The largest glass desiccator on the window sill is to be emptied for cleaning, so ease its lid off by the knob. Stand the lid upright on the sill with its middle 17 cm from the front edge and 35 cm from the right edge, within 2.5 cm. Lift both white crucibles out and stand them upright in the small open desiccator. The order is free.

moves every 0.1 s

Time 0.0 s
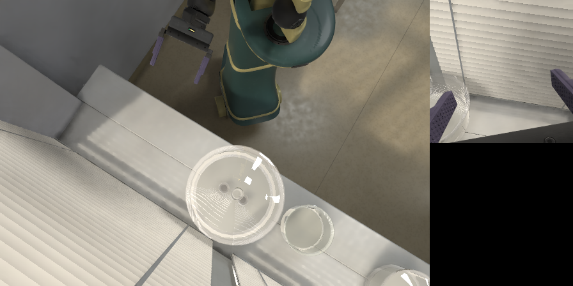C581 R470693324461537416409472530110e560639399

hold
R501501498
R504503494501500499497
R509508487502501498500
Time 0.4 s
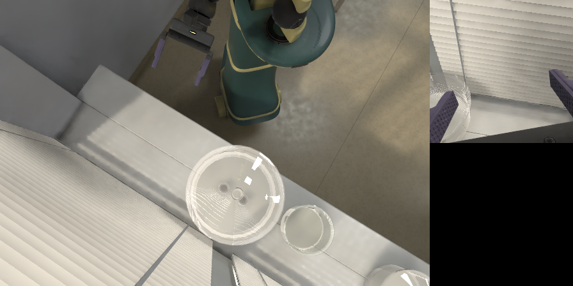C581 R472694322461539416409472530107e560639399

R513512479503501496497
R518517472505501495500
R521521466506501494496
R524522463506501494500
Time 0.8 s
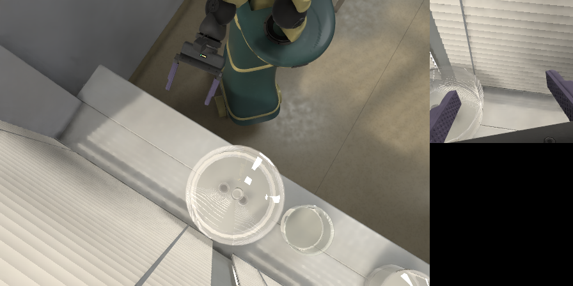C581 R480702309463548420407478529100e559639397

R525522462506501494497
R525522462506501494500
R524522462506501494496
R522520466505500494500
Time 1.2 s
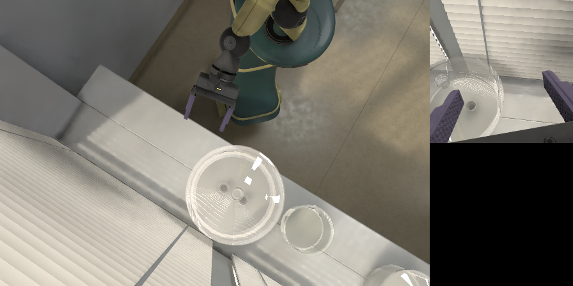C581 R491712292467558426406483529093e553639391

R518516472504500495500
R515513477504500496500
R515513478503500497497
R514512479503500497500
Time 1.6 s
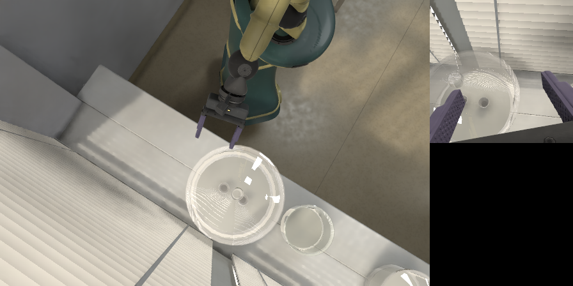C581 R498719282471564429405487528090e548640383

R513512480504500496500
R514511480504500496500e502504479
R517514476504501495497e502506474
R520519469505501494500e505509465
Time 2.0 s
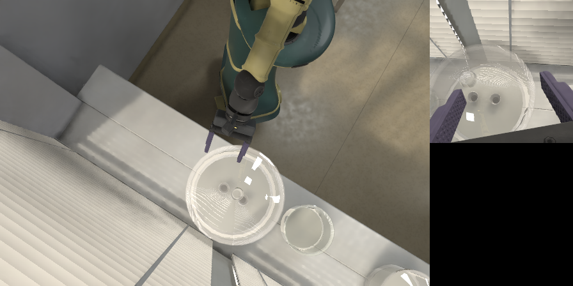C581 R505725272475570433404492528087e549642373

R525522463506500494496
R526523462507500494500
R524520465506499494500
R520517471505499495500
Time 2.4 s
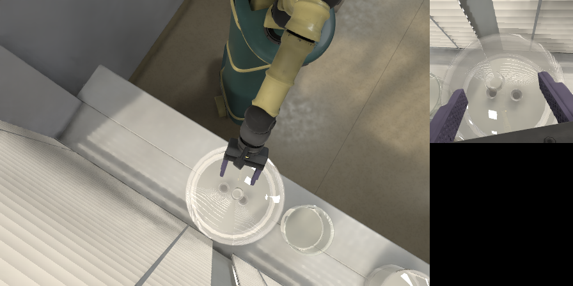C581 R515734256482578441404498526083e554648356

R514513479504500496497
R510508486
R506504492501500499500
hold
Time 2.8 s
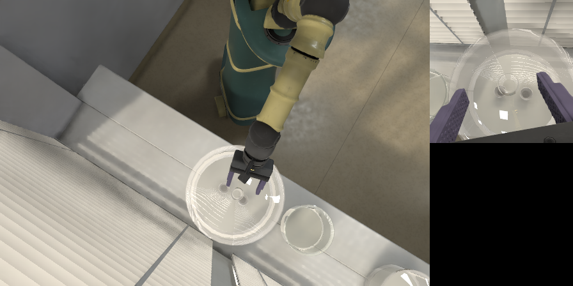C581 R519737251484581444404500526080e556653348

hold
hold
hold
R500502500
R500509500e499509500
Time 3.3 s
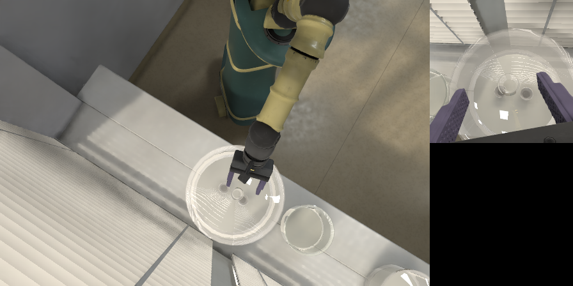C581 R519738251484581443403500526080e556653348

R500517500e500518500
R500522500e500522500
R500522500e499521500
R499520501e500520501
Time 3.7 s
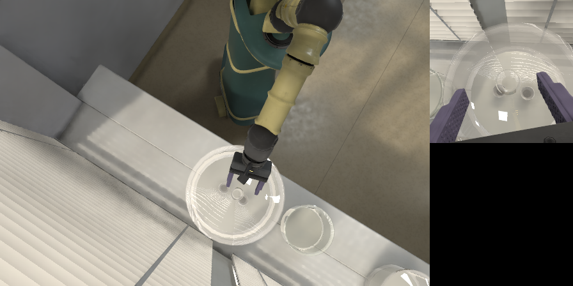C581 R519747251484581444403500526080e556661347

R499512501e501515501
R500504500e501507501
Re500501500
hold
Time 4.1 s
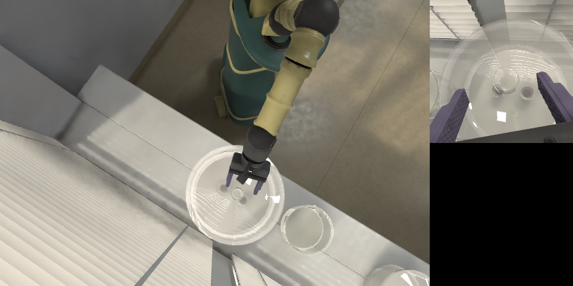C581 R519750251484581443403500526080e556665348

hold
hold
R500503500
R499508499500500500503
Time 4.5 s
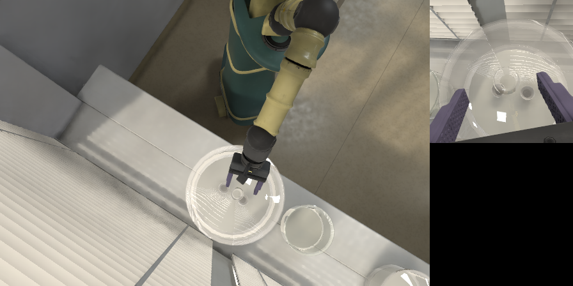C581 R519750251484581443403500526080e556665347

R497516497
R496522494500500500492
R496524492
R496523491499500500489
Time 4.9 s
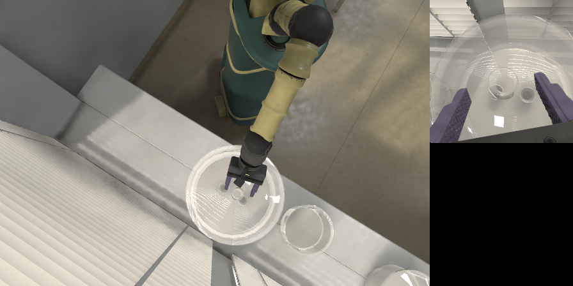C581 R518759249484581444403500526075e553669342

R497520491
R497517492500500499497
R498513493
R499508495
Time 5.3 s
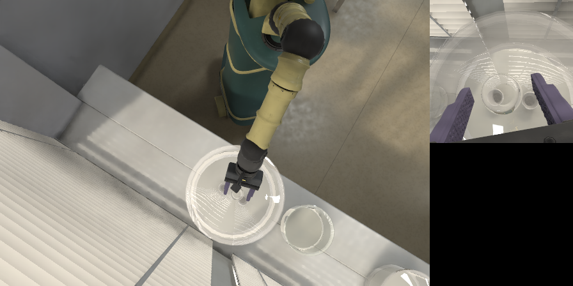C581 R516767245485581443404501526068e549673337

R500504498
hold
hold
hold
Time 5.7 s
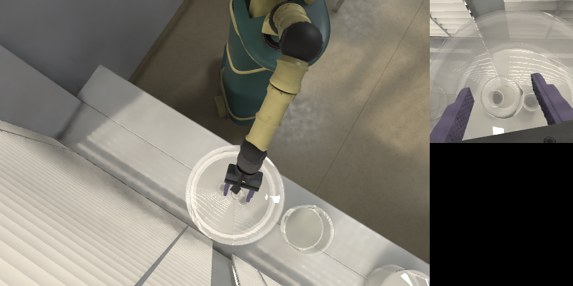C581 R516768244485581443404501526068e549674336

R500499500500500500460
R500499500500500500460
R500500500500500500460
R500500500500500500460
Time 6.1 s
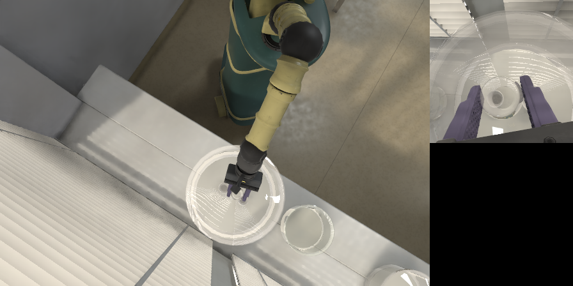C581 R516768244485581443404501526043e549674336

R500500500500500500490
R500500500500500500490
R500500500500500500490
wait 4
R500498500
R500496500
R500493500
R500489500
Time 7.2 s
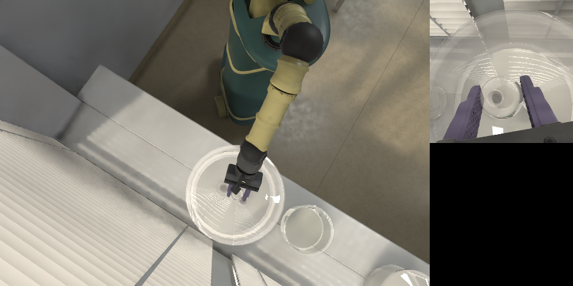C581 R516768244485582444404501526043e550674336

R500485500
R500481501498500501500
R500479502
R501475504
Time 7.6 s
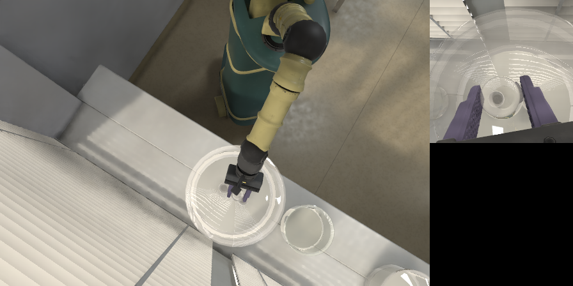C581 R516764244485581444403500526043e551672337

R500479503
R501485502
R500491502
hold
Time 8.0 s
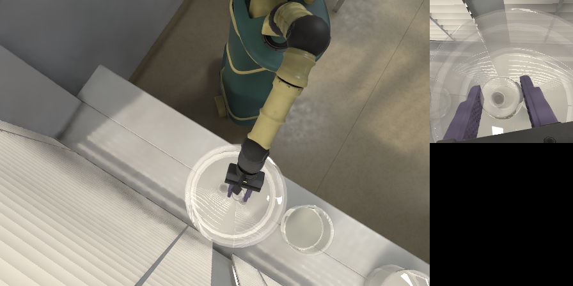C581 R516759244485581444404500526043e553671339

hold
hold
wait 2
R500493504
hold
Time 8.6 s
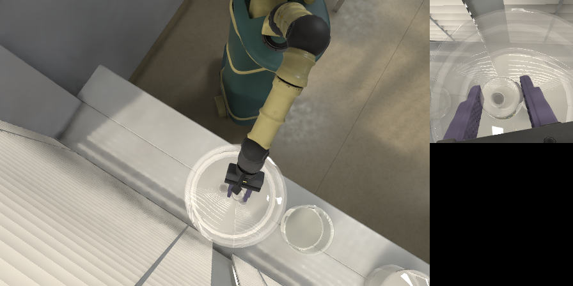C581 R516759244485581444404500526043e553671339

R501493504
R501494503
hold
R500494503
R497494505499501500500
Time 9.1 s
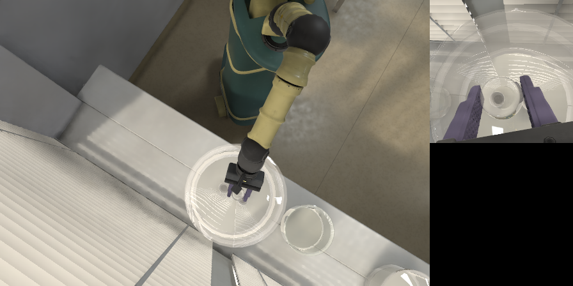C581 R516759244485581443404500526043e553671340

R493494508499502500500
R487494512499503501500
R480493516499504501500
R472493521500506500500
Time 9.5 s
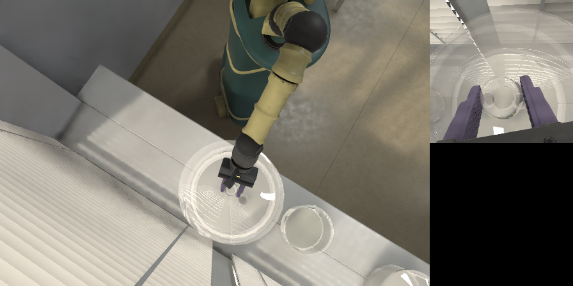C581 R509759249482581444405500532043e551670341

R466493526500507500500
R460494530499508501500
R457494532499509500500
R456494533500510500500
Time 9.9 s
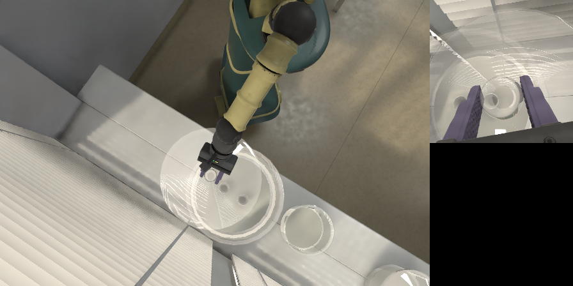C581 R491759261475581447410501544043e544668345

R456494532500510501500
R457494532499510501500
R456494533499510500500
R454494534499510500500
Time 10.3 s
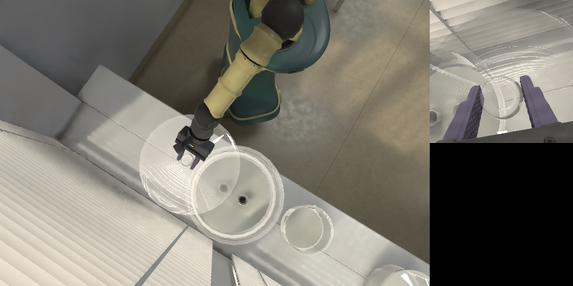C581 R471759274467581452418501557043e537667349

R455495533500509501500e479501509
R457494532500509501500
R457494533499510501500
R457493533499510501500
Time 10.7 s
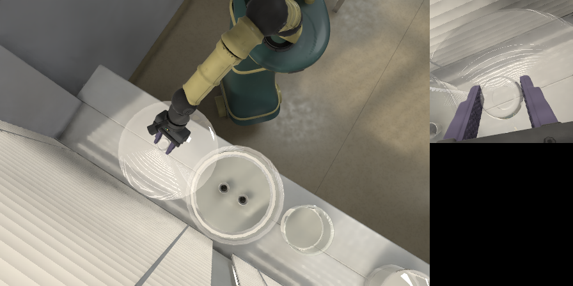C581 R451759287460581457427500568043e528668352

R457495533500510500500
R457497532500510500500
R458500532499509501500
R459503531499509502500
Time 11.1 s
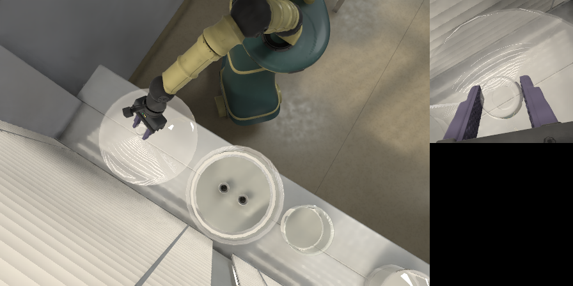C581 R431761300455581462437501578043e519672353

R460508531500509501500
R463515529500509501500
R467521525500508500500
R473528522500506500500
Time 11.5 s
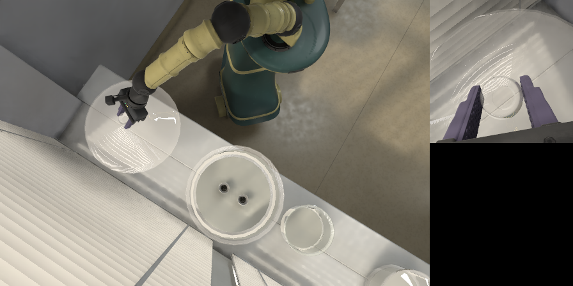C581 R414771311450581469448501585043e508679352

R479533518500505501500
R487538512
R494541507499502501500
R500542503499501500500
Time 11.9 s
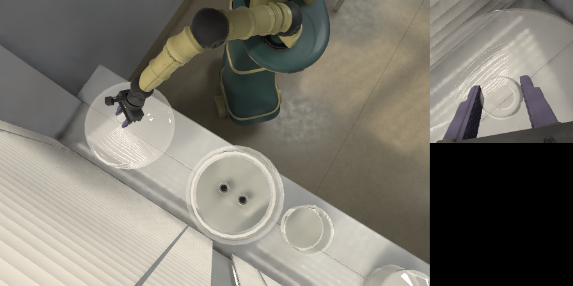C581 R408791315448581472452500588043e494689354

R502542502
R503542500
R504541500
R504537499
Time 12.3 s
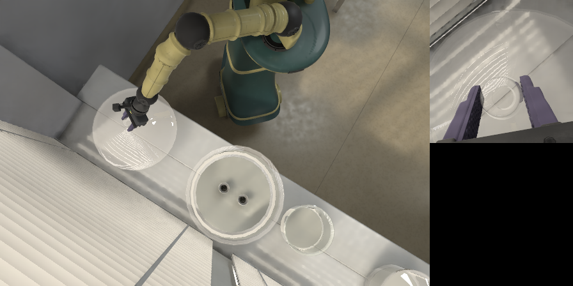C581 R408809316448581472452500588043e482702359

R504531499e481527507
R504523499e487521504
R504515499e490517502
R504508501e493511502
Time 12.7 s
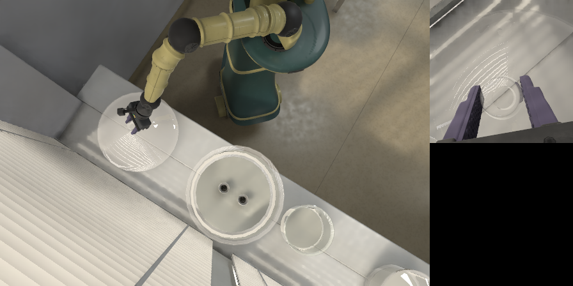C581 R408824315449581472452500588043e476712361

R504504501e495508501
R503502501e496506501
R502502501e496506501
R502502501e496506501
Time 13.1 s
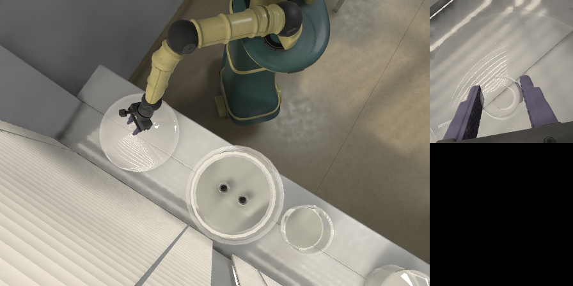C581 R408828315449581472452500588043e474716362

R502500501e497505500
Re499503499
hold
hold
R502495501
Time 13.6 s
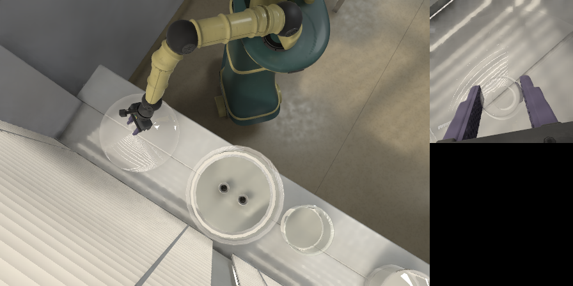C581 R408828315448581471452500588043e474717362

hold
hold
hold
R502494501
hold
hold
hold
R502494501
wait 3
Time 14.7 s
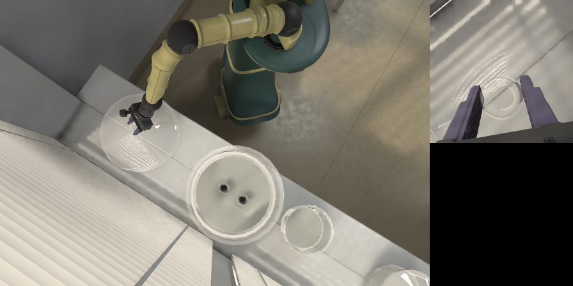C581 R409828315449581471452500588043e474716362

R500499501500500500529
hold
R502499501
hold
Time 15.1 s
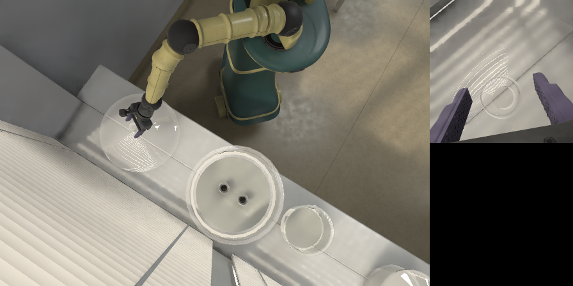C581 R408827315449581471452500588072e474716362

hold
hold
hold
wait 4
R500500499
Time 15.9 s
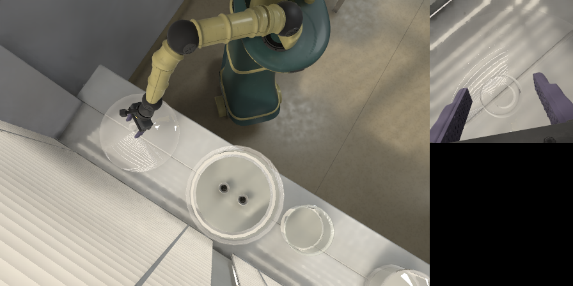C581 R409828315449581472452500588072e474717362

hold
hold
hold
R501497500
R501491500
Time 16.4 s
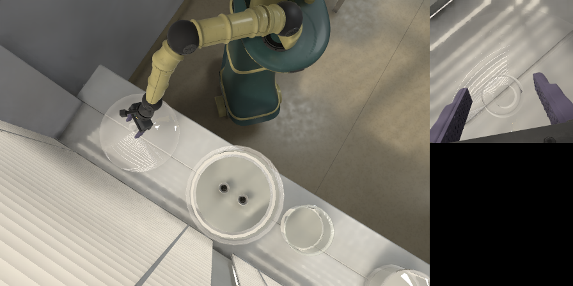C581 R409827315449581472452500588072e474716362

R502479501
R504468501
R510460498500499500500
R516456493500497500500
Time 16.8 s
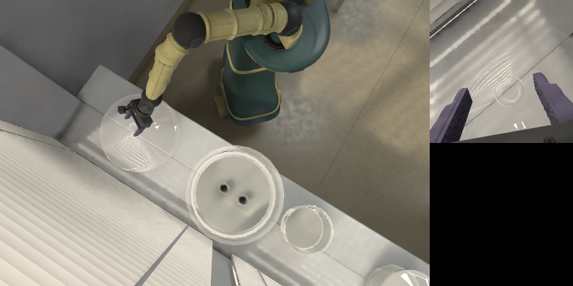C581 R411815315449581471451501587072e479705361

R525462485500494500500
R534471477500493500500
R538477473500492500500
R539479471501491500500
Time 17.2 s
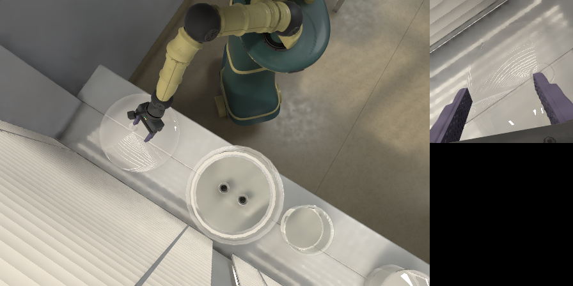C581 R427800305452581465441500581072e489692359

R539479471501491500500
R540479471500491499500
R540480472500491499500
R539480472500491500500
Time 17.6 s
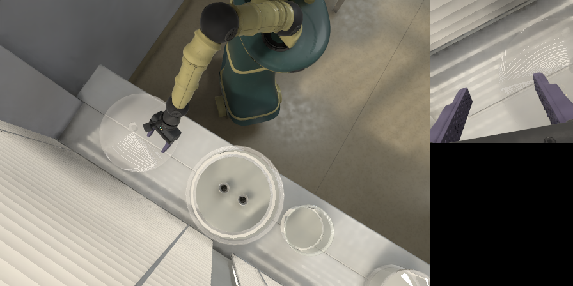C581 R444791292458581459431500572072e500684354

R540481471500491500500
R540482471500491500503
R541485471500491499500
R542488471500491499500
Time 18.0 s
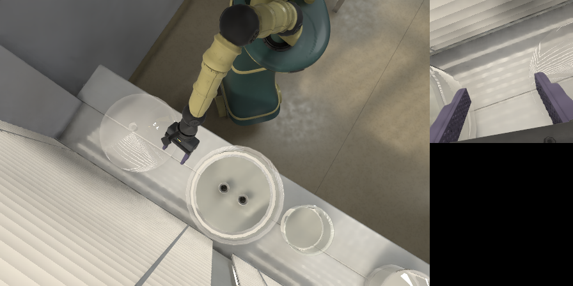C581 R462784280464581454422501562075e513678349

R543491471501491500495
R543494471501491500494
R544497470500491500500
R544499471500491500500
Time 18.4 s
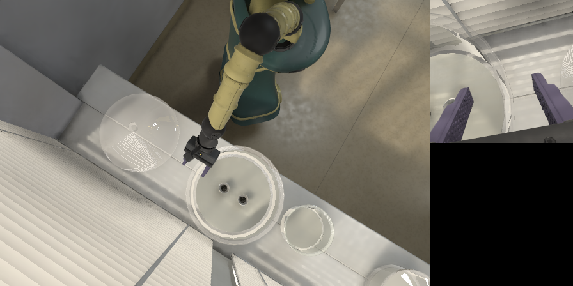C581 R481782267471581450414500551069e524676343

R544501471500490500500
R544502471500490500497
R541508473500491500507
R537516475500492500500
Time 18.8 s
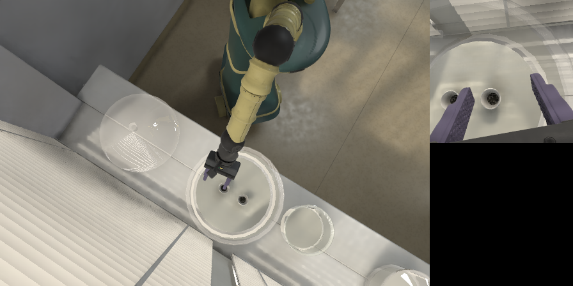C581 R500784255478582447407500538066e533678336

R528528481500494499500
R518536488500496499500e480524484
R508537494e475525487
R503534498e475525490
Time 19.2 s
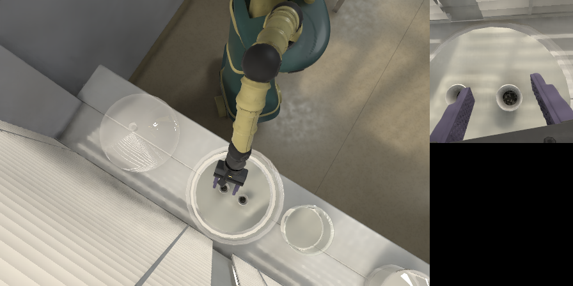C581 R507800251481582446406500533066e527687329

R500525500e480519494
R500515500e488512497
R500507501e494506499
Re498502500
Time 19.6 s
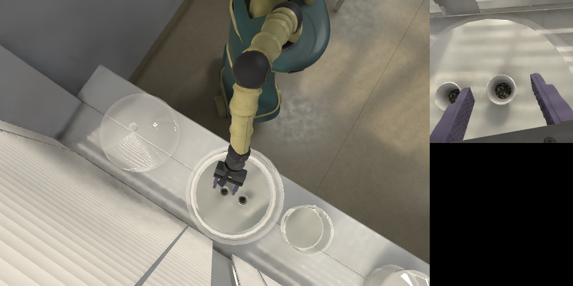C581 R507806251481582446406500534066e522693327

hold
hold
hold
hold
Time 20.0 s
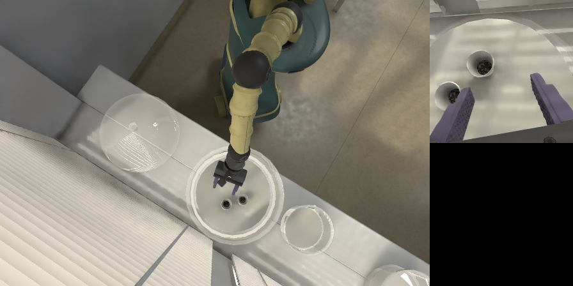C581 R507806251481582446406500534066e522693327

hold
R501500496500501500500
R501500491500503500500
R502501484500507500500
